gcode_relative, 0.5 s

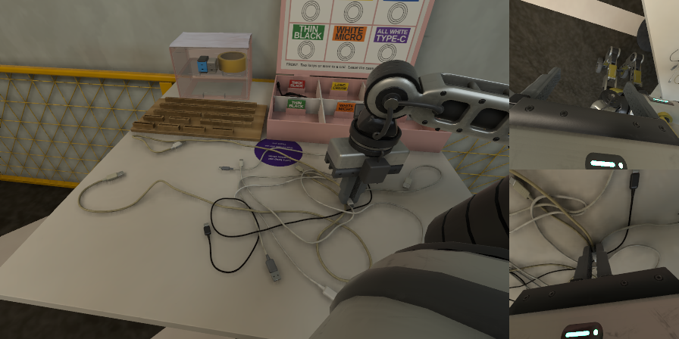R 227 -387 19, 1 0 -100, -56 -83 0, 9. L 233 330 412, 0 0 -100, 0 -100 0, 110. Base. Head -40 42. Camera 104 -54 363, 57 -48 -67, -64 -77 0

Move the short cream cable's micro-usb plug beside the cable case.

T1 G91 G1 X31.1 Y-17.4 Z64.3 A0.1 B0.4 C4.6 S0.0
